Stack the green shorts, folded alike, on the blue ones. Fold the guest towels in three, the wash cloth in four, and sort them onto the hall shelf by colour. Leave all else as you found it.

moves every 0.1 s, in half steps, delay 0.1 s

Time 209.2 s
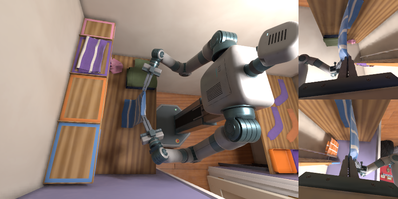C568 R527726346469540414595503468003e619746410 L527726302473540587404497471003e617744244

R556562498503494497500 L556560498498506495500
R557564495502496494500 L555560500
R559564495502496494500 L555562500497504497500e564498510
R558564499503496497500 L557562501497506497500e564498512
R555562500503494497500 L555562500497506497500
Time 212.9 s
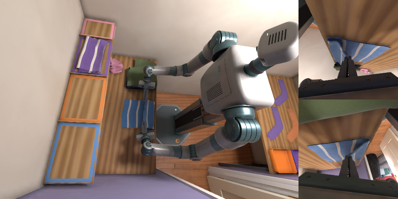C568 R538787348497566425595479479003e623746409 L536787304501566575404521483003e620745247

R476542502508500494500 L475542498493500495500
R480536502 L480536497495500496500
R487528502505500498500 L486528497494500498500
R495516502 L492516497
hold
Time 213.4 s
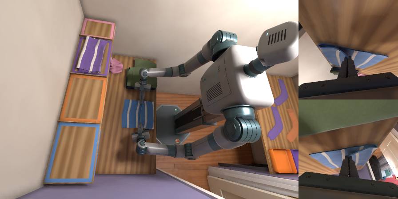C568 R532797348501569427595476478003e616746408 L530797304504569572405524482003e612745248

hold
hold
R499498502500500500514 L499498497500500500514
R497498501500500500513 L497498497500500500513
R497496501 L494498498
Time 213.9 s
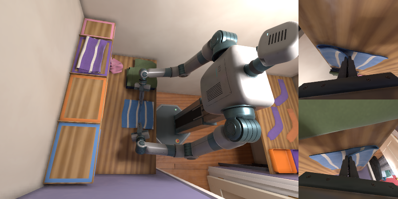C568 R531798348501569428594476478014e615746407 L530798304504570572405524482011e611745249

R500496500500500500508 L496496501498500499507
R500494500 L496496501
R499494502502500501505 L494494498
R498488512 L496490488499500502500
R498480523503498503503 L495482477499502504505
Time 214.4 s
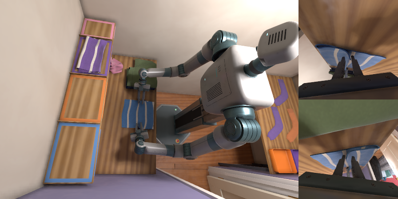C568 R531798348501569428594476478026e615746408 L528798303504570571405524482024e610745249

R494472536504494506500 L491474465496506505500
R490468541508492507503 L486468461493508508500
R482470534512490508500 L479468469488510509500
R476472519513490511503 L476472483485510512505
R463476504517488512500 L463476497483512513500
